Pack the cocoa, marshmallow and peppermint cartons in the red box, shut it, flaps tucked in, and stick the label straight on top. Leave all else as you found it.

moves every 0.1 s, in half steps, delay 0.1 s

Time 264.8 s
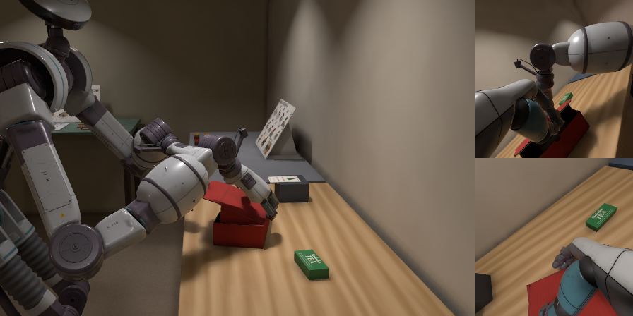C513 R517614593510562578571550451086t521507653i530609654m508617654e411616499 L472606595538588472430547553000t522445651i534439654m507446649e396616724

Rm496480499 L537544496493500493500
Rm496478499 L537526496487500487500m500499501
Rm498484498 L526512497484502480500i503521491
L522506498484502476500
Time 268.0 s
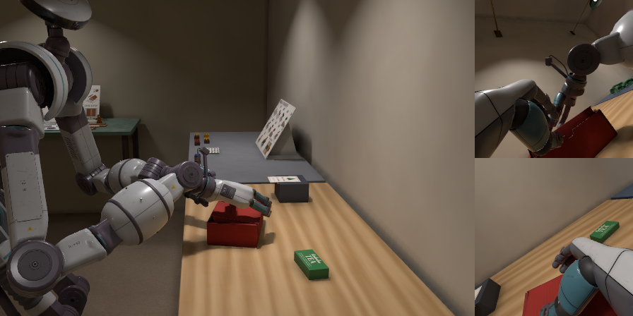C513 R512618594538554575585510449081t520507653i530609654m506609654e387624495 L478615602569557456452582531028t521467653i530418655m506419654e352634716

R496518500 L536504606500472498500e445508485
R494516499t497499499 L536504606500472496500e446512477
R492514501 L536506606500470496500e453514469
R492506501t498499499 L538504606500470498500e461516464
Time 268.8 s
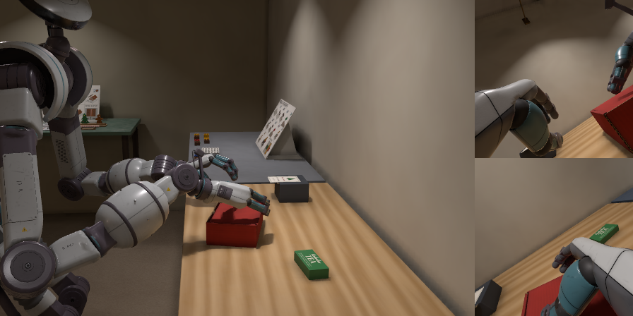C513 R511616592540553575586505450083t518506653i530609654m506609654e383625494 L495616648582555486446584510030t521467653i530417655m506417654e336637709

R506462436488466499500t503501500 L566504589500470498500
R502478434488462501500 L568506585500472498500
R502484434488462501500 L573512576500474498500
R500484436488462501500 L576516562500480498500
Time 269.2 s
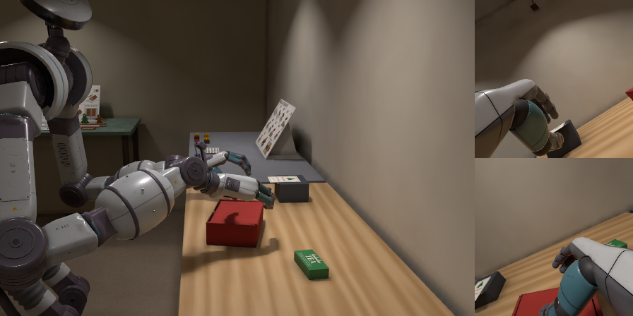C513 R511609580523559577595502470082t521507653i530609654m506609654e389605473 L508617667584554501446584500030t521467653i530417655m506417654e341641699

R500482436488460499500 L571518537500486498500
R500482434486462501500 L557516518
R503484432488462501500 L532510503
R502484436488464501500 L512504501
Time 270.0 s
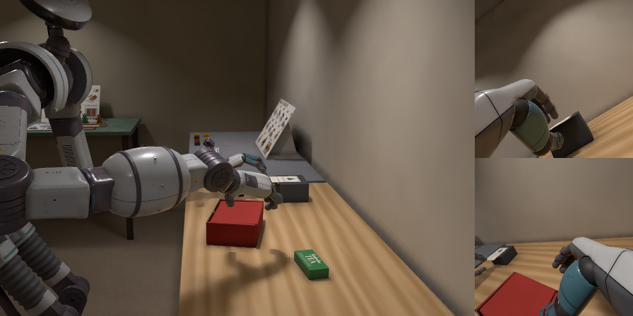C513 R510604559492570571599500512082t521507653i530609654m506609654e395565451 L521621674584553508447585495030t521467653i530417655m506417654e352643689

hold
R500500500
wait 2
Rt500503500i500497500m500498500 L516502500
Rt500506500i500494500m500495500 L534502501
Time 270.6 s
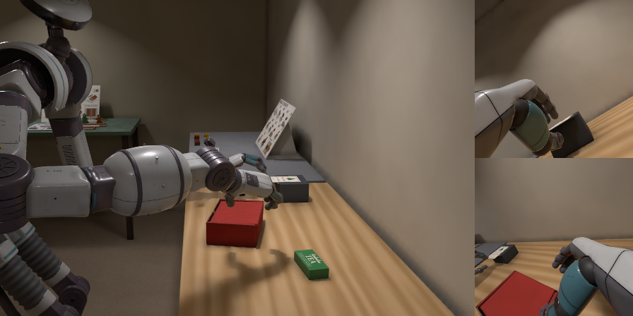C513 R510604558490571570599500514082t521507653i530609654m506609654e395564450 L521621674584553508447585495030t521467653i530417655m506417654e352644689

Rt500506500i500494500 L544500502
Rt500506500i500494500m500495500 L542500504e539492512
Rt500505500i500494500m500495500 L532500503e531492513
Rt500505500i500494500m500495500 L522500504e521494508
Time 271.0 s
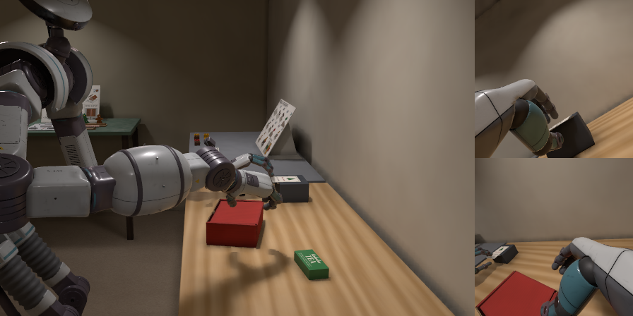C513 R510604558490571570599500514072t521512653i530604654m506604654e395564450 L527621674585553508447585495030t521467653i530417655m506417654e359643689

Rt500504500i500495500m500495500 L510500499e510498499
Rt500504500i500495500m500495500 Le504500498
Rt500504500i500496500m500495500
Rt500504500i500496500m500495500
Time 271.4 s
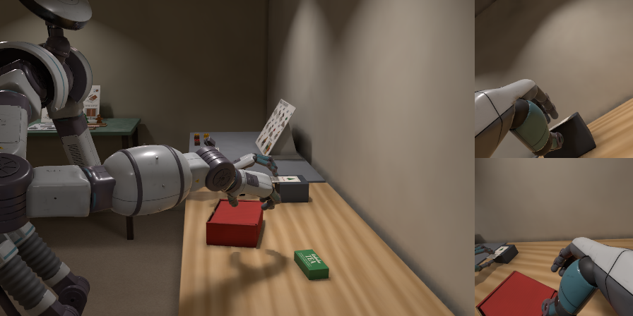C513 R510604558490571570599500514059t521518653i530596654m506598654e395564450 L531621675584553508447585495030t521467653i530417655m506417654e362642690

Rt500504500i500496500m500495500
Rt500504500i500496500m500495500
Rt500504500i500496500m500495500
Rt500504500i500496500m500495500 Lt500497500i500503500m500503500
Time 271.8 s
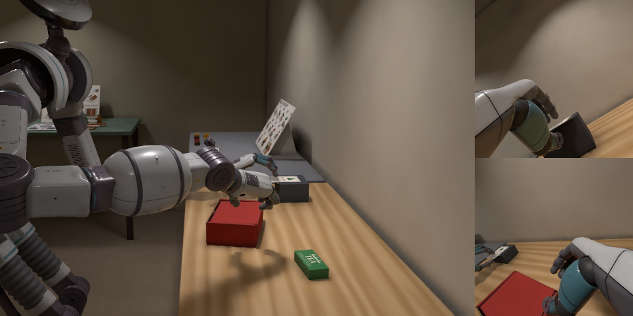C513 R510604558490571570599500514049t521522653i530591654m506592654e395564450 L531621675584553508447585495030t521467653i530417655m506417654e362642690

Ri500496500m500495500 Lt500495500i500505500m500504500
Rt500503500i500496500m500495500
Rt500503500i500496500m500495500 Lt500496500i500505500m500504500
Rt500504500i500496500m500495500 Lt500497500i500505500m500504500
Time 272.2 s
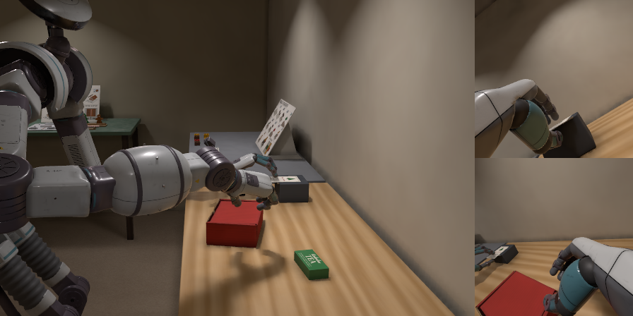C513 R510604558490571570599500514040t521526653i530586654m506586654e395564450 L531621675584553508447585495022t521463653i530421655m506420654e362642690

Rt500504500i500496500m500495500 Lt500497500i500505500m500504500
Rt500504500i500496500m500495500 Lt500497500i500505500m500504500
Rt500504500i500496500m500495500 Lt500496500i500505500m500504500
Rt500504500i500496500m500495500 Lt500496500i500505500m500504500
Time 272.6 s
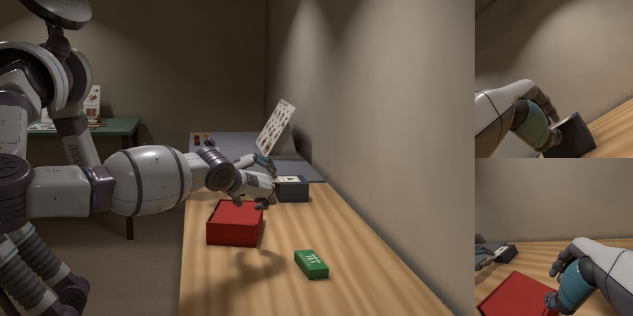C513 R510604558490571570599500514030t522530653i530582654m506579654e395564450 L531621675584553508447585495014t522460653i530427655m506425654e362642690

Rt500504500i500496500m500495500 Lt500496500i500506500m500504500
Rt500504500i500496500m500495500 Lt500496500i500506500m500504500
Rt500504500i500496500m500495500 Lt500496500m500504500
Rt500504500i500496500m500495500 Lt500501500i500501499m500504500
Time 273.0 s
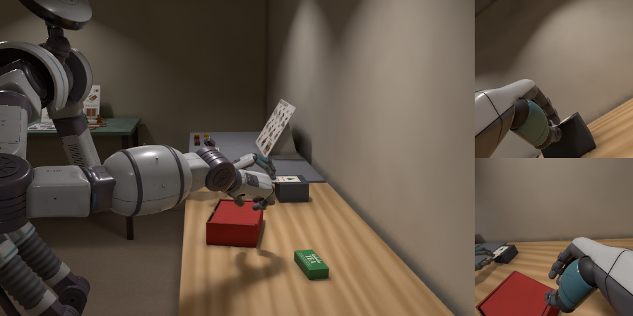C513 R510604558490571570599500514020t522535653i530577654m506573655e395564450 L531621675584553508447585495004t522456653i530432655m506430654e362642690

Rt500504500i500496500m500495500 Lm500504500
Rt500504500i500496500m500495500 Lt500496499i500505499m500499500
Rt499504500i500496500m500495500 Lt500491498i500507499m500500499
Rt499504500i500496500m500497500 Lt501487497i500508498m500500499
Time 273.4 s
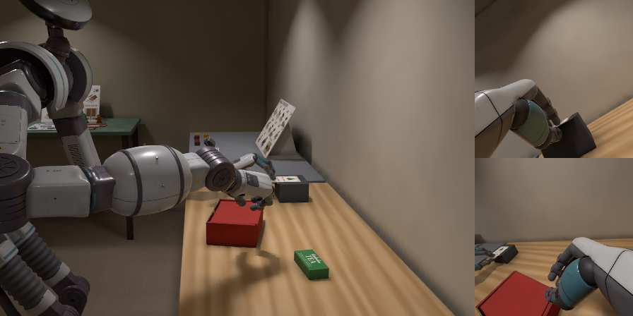C513 R510604558490571570599500514010t522539653i530572654m506567655e395564450 L531621675585553508447585495003t522457653i530433655m506433654e362642689

Rt500504500i500495500 Lt501489497i499508497m500502499
Rt500505500i500495500
Rt500505500i500496500 L502502500
Rt500505500 L504488502i500509497
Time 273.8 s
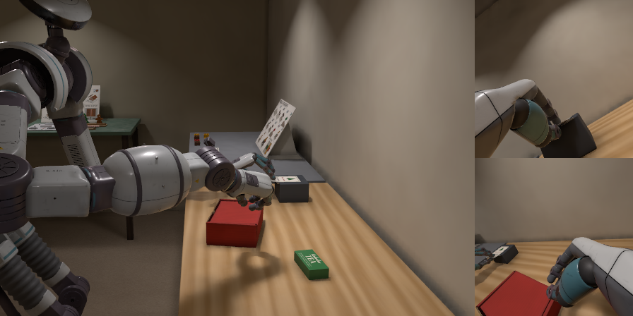C513 R510604558490571570599500514001t521544653i530567655m506565655e395564450 L531620674585553508448585495000t521453653i530434655m506433654e362642689

Rt500505500 L506468503
Rt500505500 L508448503t501493498
Rt501506498i500495498m500498499 L506434503
Rt502515494i499488495m500495497 L504420502
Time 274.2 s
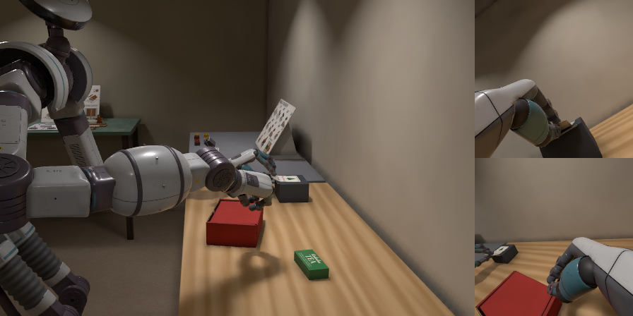C513 R510604558490571570599500514000t521549653i530565655m506565655e395564450 L532615675585553508447585495000t522452652i530435655m506433653e365641693

Rt503522490i499484493m501492496 L500412496
Rt503527488i499481492m501492496 L492418475500502500500
L481432450500506500500
L467460422500508500500e507500495
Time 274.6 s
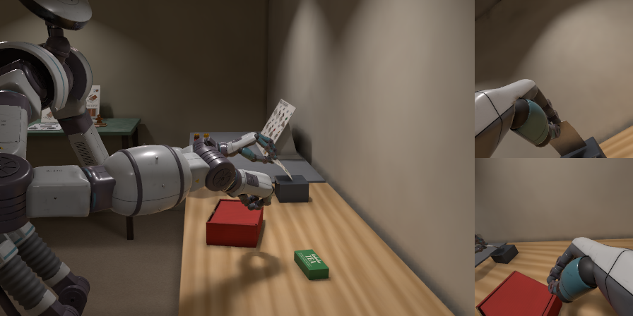C513 R510604558490571570599500514000t521553652i531564654m506561653e395564450 L532599674584553508447585495000t522452652i530436655m506433654e371637701

Ri494485493 L459486406500508500500e491512471
Ri493487494 L454502397500508500500e481520452
Rt504522490i494486493 L456504397500508500500e479520448
Ri499483492 L456504397500508500500e479518450
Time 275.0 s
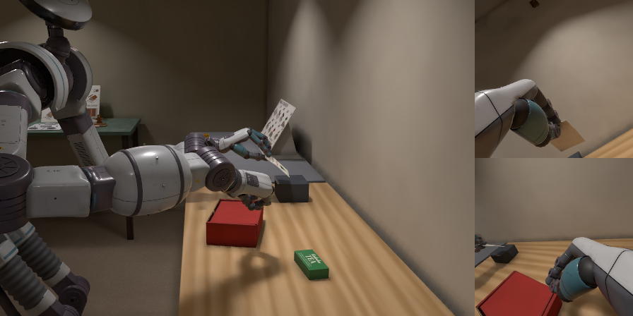C513 R510604558490571570599500514000t519555651i530562654m506562653e395564450 L525594656585553503447585498000t522452653i530436655m506433654e371639696

L453506401500508500500e477518449
L453504401500510500500e483510468
L456506399500510500500e495504489
L458504399500510500500e510496505
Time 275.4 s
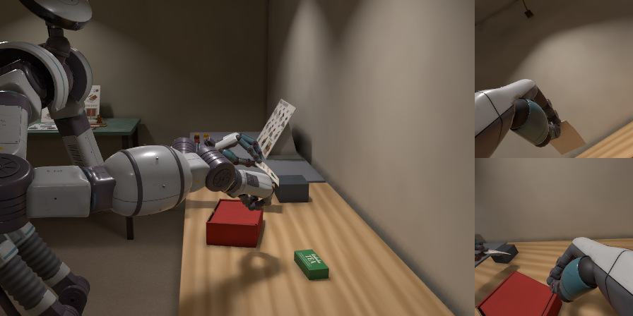C513 R510604558490571570599500514000t519555651i530562654m506562654e395564450 L515595635585553499447585501000t522452653i530436655m506433654e366642687

L458508397498508502500e511500495
L458504397498508500500m500502498e516496498
L456504397500510500500e524494502
L457504403500510500500e526494503
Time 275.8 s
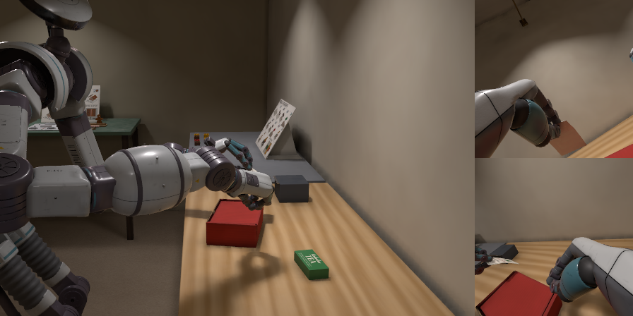C513 R510604558490571570599500514000t519555651i530562654m506562654e395564450 L508596617585553494447585503000t522452653i530436655m506433654e368642685

L459504410500508502500e514500481
L467504426500508502500e501504470
L475502445e497506472
L487504471
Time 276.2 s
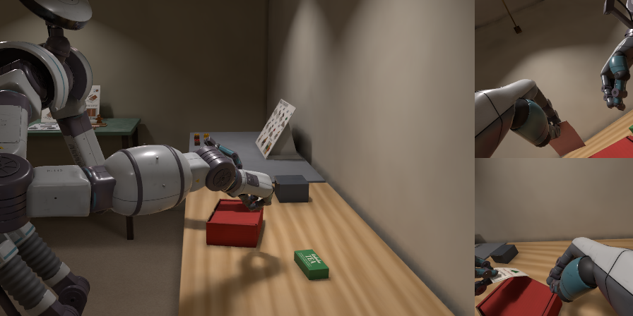C513 R510604558490571570599500514000t519555651i530562654m506562654e395564451 L499596598584553490447585506000t522452653i530436655m506433653e371642682

hold
hold
L500500502
hold
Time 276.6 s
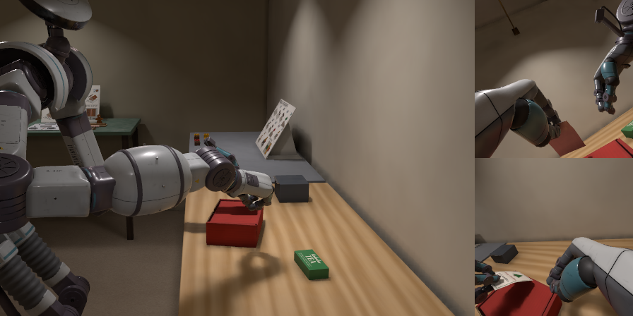C513 R510604558490571570599500514000t519555651i530562654m506562654e395564450 L497597593584553489447585507000t522452653i530436655m506433653e370642680

hold
L501506494490496501500e499500492
R500500504 L501514488484492502500e499502486
R500504520 L501522488486494503500e495502487
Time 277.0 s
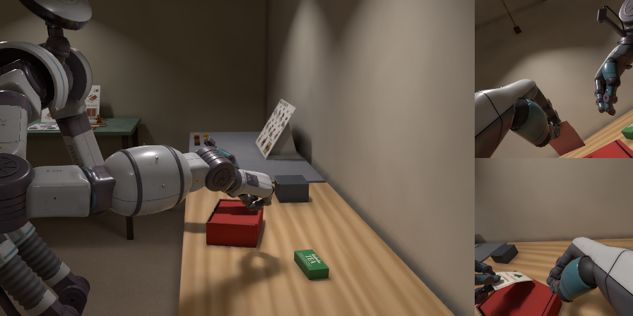C513 R510604558490571570599500514000t519555651i530562654m506562654e395564450 L497597593584553488447585505000t522452653i530436655m506433653e370642680

R502508542 L501526492e490504495
R503514571 L496532500e480504500
R503518591500502500500 L490536503e473506505
R500522602 L483542504e465506509
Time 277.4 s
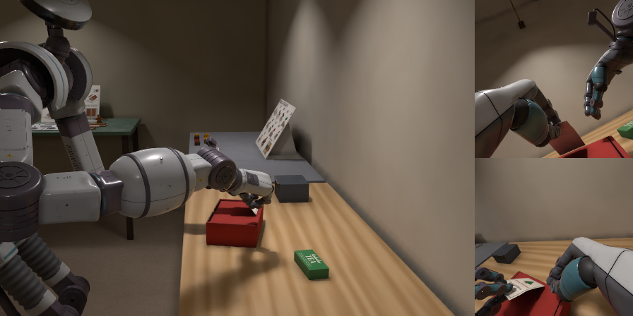C513 R511606568490571570599500514000t519555651i530562654m506562654e398569454 L496603591583554487446584498000t522452653i530436655m506433653e368643678

R498522600500502500500 L478544504e461506508
R498526584500502500500 L476542504e461504508
R500532564 L480534502e467504507
R502536544 L488522501e481502504
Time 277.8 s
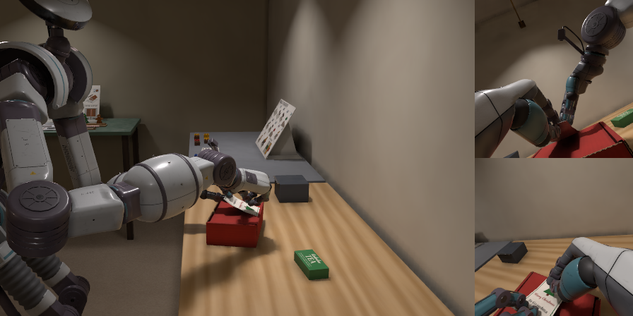C513 R510611586491571570599500513000t519555651i530562654m506562654e406581463 L492611592583554487446584498000t522452653i530436655m506433653e361644680

R501536532 Le494500501
R502530518
R501526506
hold
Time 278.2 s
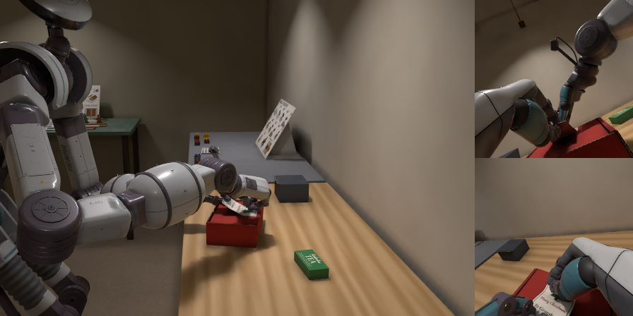C513 R511617592491571570599500513000t519555651i530562654m506561653e408588468 L491613592584553487446584498000t522452653i530436655m506433653e358644680

R500516498500500502500
hold
R500516500
hold
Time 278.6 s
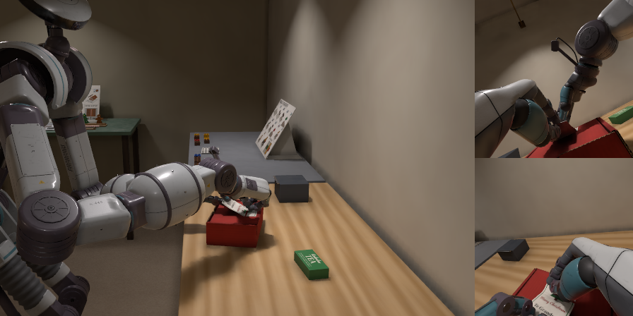C513 R511617592491570570599500513000t519555651i530562654m506561652e408588469 L491613592584553487446584498000t522452653i530436655m506433653e359644680

L502498500501498506500t501497499i500503499m500501500
L506498501502498518500t501500500i500501500m500501500
L508496499503500530500t500501500i500499500m500499500
L510496499504500537500t500501500e557492494
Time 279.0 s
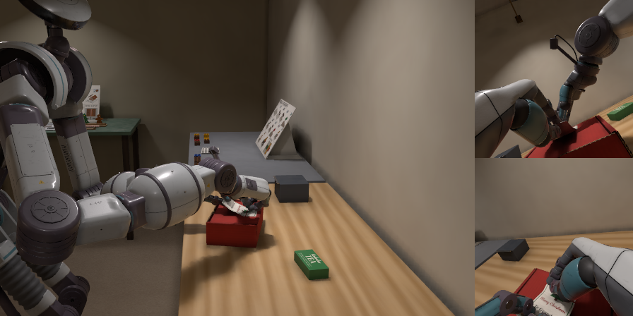C513 R511617592491570570599500513000t519555651i530562654m506562653e408588469 L491613592579560488440580499000t522453653i530436655m506433653e360644679

L510498497505500535500t500501500i500498500m500498500
L510498497505500533500t500502500i500498500m500498500
L506500497505500529500t500506500i500495500m500495500e550490485
L502498498504500522500t500508500i500491500m500494501e548488499
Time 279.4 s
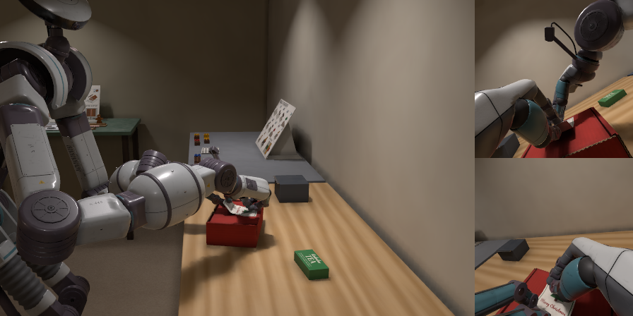C513 R511617592491570570599500513000t519555651i530562654m506561652e408588469 L492614591566575490425566501001t521454653i530434655m506431653e370643677

L494500499502500516500t501508500i500491500e537490512
L488500503t501506500e522492520
L480496502t501505501m500499501e508496521
L470492503
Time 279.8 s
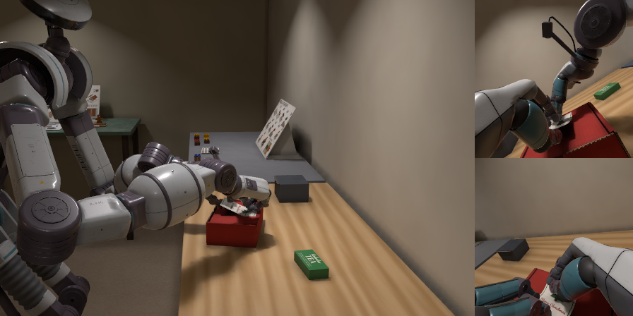C513 R511617592491570570599500513000t519555651i530562654m506561652e408588469 L491614592557582491418557502014t521461653i530425655m506426654e378641678

L472492503t500501501
Lt500496500
Lt500495500
hold
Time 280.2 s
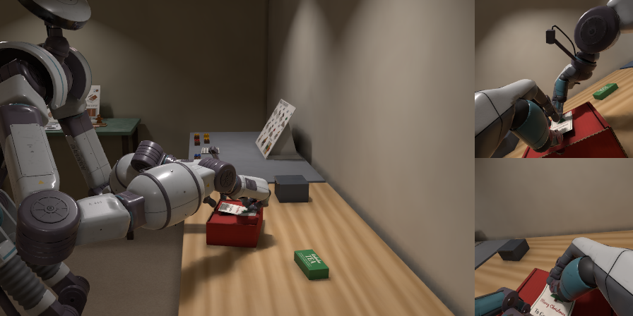C513 R511617592491570570599500513000t519555651i530562654m506561652e408588469 L486613592557582491418557502017t522462654i530425655m506425655e376641680

hold
hold
hold
hold
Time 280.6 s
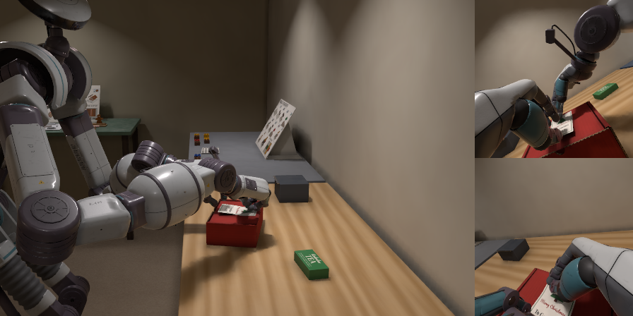C513 R511617592491570570599500513000t519555651i530562654m506561652e408588469 L486613592557582491418557502014t522460654i530425655m506425655e376641680

L504502498
hold
hold
hold
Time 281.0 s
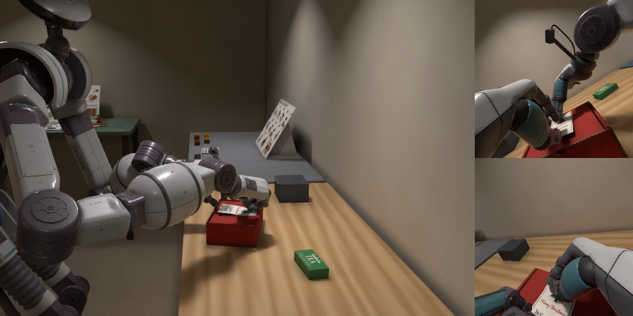C513 R511617592491570570599500513000t519555651i530562654m506561652e408588469 L487613592557582491418557502014t522460654i530425655m506425655e376641680

R502514498 L489496511
R502510500 L474488524500502500500
R498498498 L462476542500504498500e479496550
R490486499 L462468559500510498500e482488577
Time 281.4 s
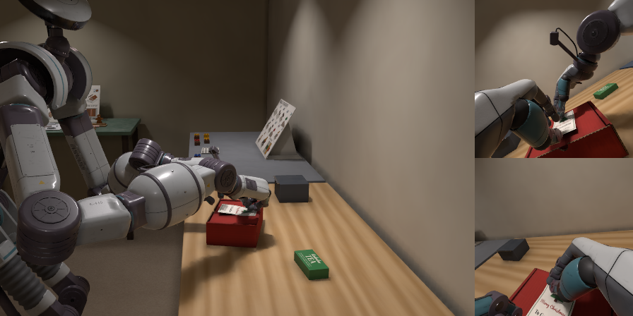C513 R511617592491570570599501513000t519555651i530562654m506561652e408588469 L483611595557582491418557503014t522460654i530425655m506425655e374641682

R466486503 L478464578502518496500e492470618
R445496507 L499464590503528494500e503450651
R451516505 L515464594503532492500e509430670
R476528504 L519464590501534492500e507416670
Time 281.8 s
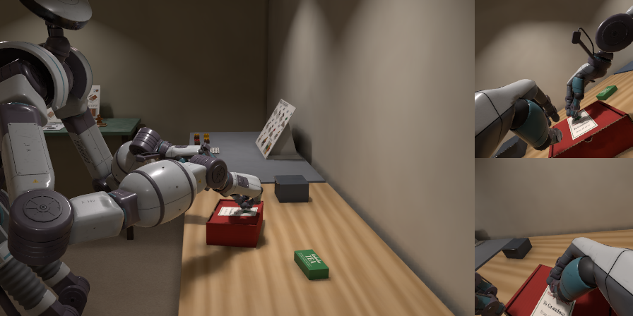C513 R503616592491571570599500513000t519555651i530562654m506562653e405587466 L480604610558580484421560515014t522460654i530425655m506425655e373636703

R490524501 L522466585501532492500e504404661
R492514501 L520468580501530494500
R488500501 L518474566501524494500
R482488502 L513480550500518496500
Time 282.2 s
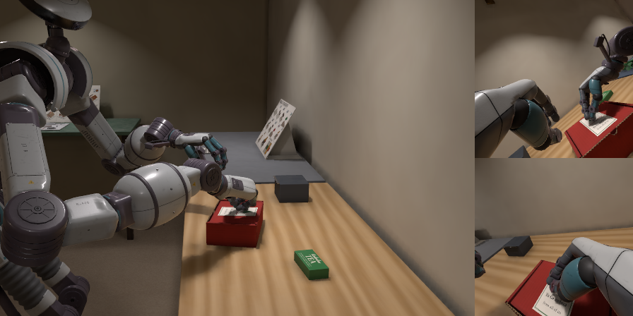C513 R501617593491570570599500513000t519555651i530562654m506562653e403587465 L483598624558578474428563530014t522460654i530425655m506425655e374618735

R463488504 L508490525
R449496507
R457518504
R480528502 L500500500
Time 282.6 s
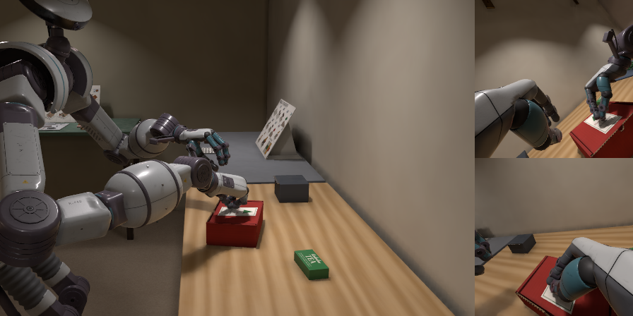C513 R495616594491571570599501513000t519555651i530562654m506562653e400586463 L485595630557577470432564536014t522460654i530425655m506425655e373609745

R492524501
R492518501
R492518503 L502502500
hold
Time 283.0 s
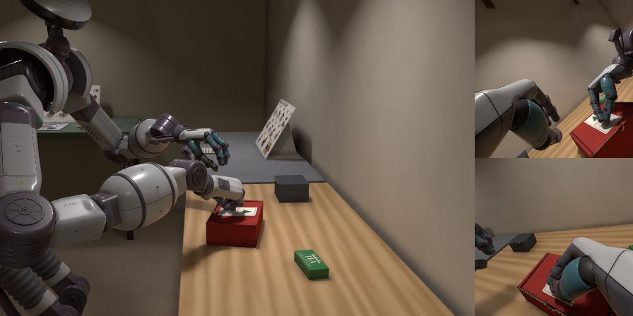C513 R492618594491570571599499513000t519555651i530562654m506562653e398587462 L484595631557577470432564535014t522460654i530425655m506425655e373609745

hold
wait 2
R496494498 Lm500499500
R497468488500498502500t505513494i499491495m500500499 Lt500503500i500497500m500496500
R506440464500494500500t503488501i500514500m499513501 Lt500507500i500493500m500492500
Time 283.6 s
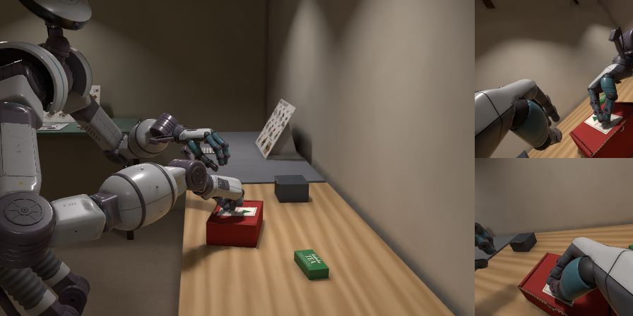C513 R491618594491571570599500513000t519555651i530562654m506563653e397587462 L484595630557577470432564535014t522460654i530425655m506425655e373609745

R512428439498488500500t503464503i501536502m499534502 Lt500510500i500490500m500490500
R523440414498482500500t502458503i501535502m500540503 Lt500511500i500489500m500489500
R530456398498476500500t501467501i499523500m500528500 Lt500512500i500489500m500489500
R537468389498474500500i499512499 Lt500512500i500489500m500489500
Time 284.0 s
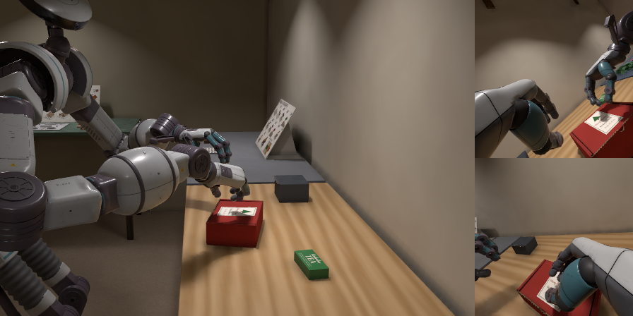C513 R493606583486572568598500520043t522528654i531591656m505591656e398572455 L484595631557577470432564535033t521469654i530415655m506415655e373609745

R539468389496474500500i499506499 Lt500512500i500488500m500489500
R537468393496476500500 Lt500512500i500489500m500489500
R532468401498476500500
R524472418498480500500
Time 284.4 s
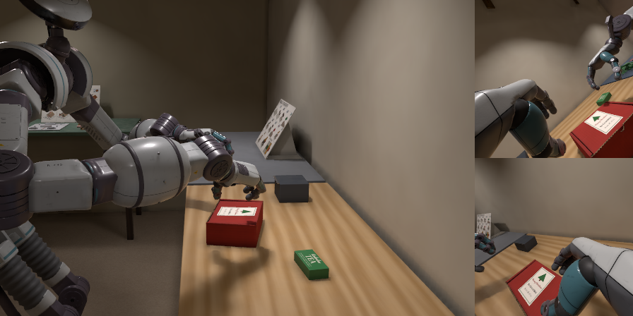C513 R499600564477573564594500534069t522513653i530602655m506603654e396562450 L485595630557577470432564535058t521481654i530403655m506403655e373609745

R518480441498486500500t500500501
R509490469498492502500
R503498488
hold
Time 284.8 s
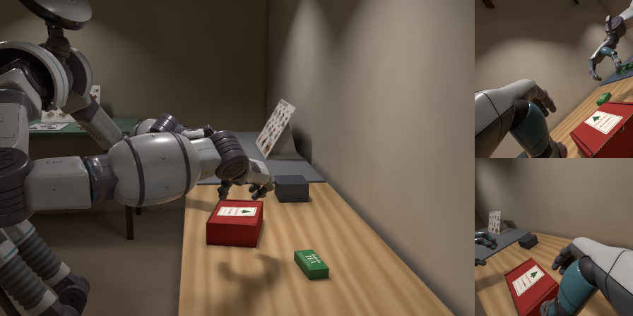C513 R503595548469574560589500546070t522513653i530603655m506603654e396561450 L485595630557577470432564536069t521487654i530398655m506397655e373609745

hold
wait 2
L498500500
hold
L498500500
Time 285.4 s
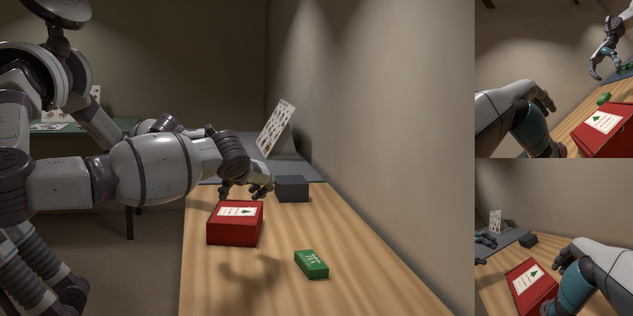C513 R503595548469574559589501546070t522513654i530603655m506603654e397561450 L484595630557577470432564536070t521487654i530398655m506397655e373609745

hold
hold
R504508524500506500500t500503500i500497500m500497500
R509514551502512500500t500504500i500495500m500495500
R512524582504518500500e521524516
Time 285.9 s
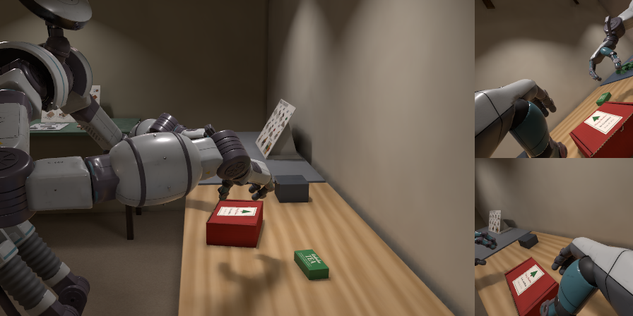C513 R503595549469574560589501545069t522513654i530603655m506603654e397562450 L484595630557577470432564536070t521487654i530398655m506397655e373609745

R516528600504522498500t500504500i500495500m500495500
R517532612502526498500t500504500i500495500m500495500
R519532616504526500500i500495500m500495500
R521532613504526500500t500504500i500494500m500495500
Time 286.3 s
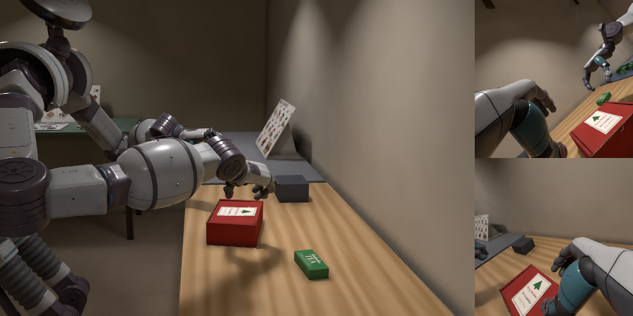C513 R506600565476573564594500534060t522517654i530597655m506597654e403568455 L484595630557577470432564535070t521487654i530398655m506397655e373609745

R520534606504526498500t500504500i500494500m500495500
R517538594502522498500t500504500i500494500m500495500
R512548580502516498500t499505500i500494500m500495500
R509552555t499505500i500494500m500495500
